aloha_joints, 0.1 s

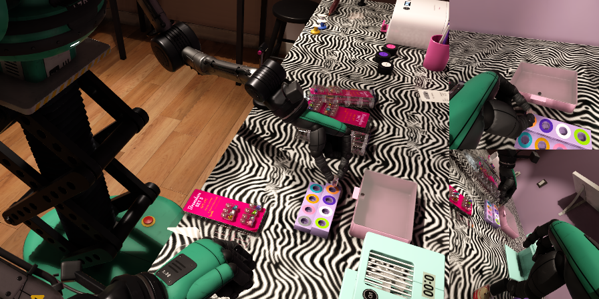R joints -59 116 28 83 26 45 36, 558 -319 114, 48 32 -82, 24 85 47, 40, tips 15 9 125, 15 84 126, 6 43 74, -10 40 66, -22 40 60. L joints 35 1 -32 84 -12 -63 81, 642 6 62, 34 -44 -83, -82 -56 -4, 0, tips 16 -37 124, 16 -57 126, 7 -44 65, -10 -42 57, -21 -41 52. Torso joints 230. Camera 658 -595 614, -28 70 -66, 93 37 0
[0.611, 0.019, -0.552, 1.461, -0.210, -1.099, 1.410, 0.00, 0.016, -0.037, 0.124, 0.016, -0.057, 0.126, 0.007, -0.044, 0.065, -0.010, -0.042, 0.057, -0.021, -0.041, 0.052, -1.022, 2.017, 0.482, 1.452, 0.452, 0.779, 0.622, 0.41, 0.015, 0.009, 0.125, 0.015, 0.084, 0.126, 0.006, 0.043, 0.074, -0.010, 0.040, 0.066, -0.022, 0.040, 0.060, 0.230]

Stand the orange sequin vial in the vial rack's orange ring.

[0.620, 0.033, -0.574, 1.445, -0.198, -1.095, 1.451, 0.00, 0.016, -0.043, 0.122, 0.017, -0.050, 0.123, 0.007, -0.044, 0.066, -0.010, -0.043, 0.058, -0.021, -0.041, 0.052, -1.025, 2.018, 0.483, 1.450, 0.454, 0.780, 0.620, 0.41, 0.015, 0.008, 0.124, 0.015, 0.084, 0.126, 0.006, 0.043, 0.074, -0.010, 0.040, 0.066, -0.021, 0.039, 0.059, 0.230]
